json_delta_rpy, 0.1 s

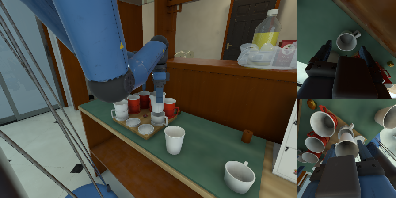R 448 -89 164, 0 -1 -100, -70 -71 0, 66. L 594 213 91, 0 0 -100, 44 -90 0, 90. Base. Camera -3 -444 393, 68 63 -38, 67 -74 -2

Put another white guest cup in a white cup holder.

{"right": {"position": {"x": -0.8, "y": 0.5, "z": -2.6}, "grip": 0.70}}
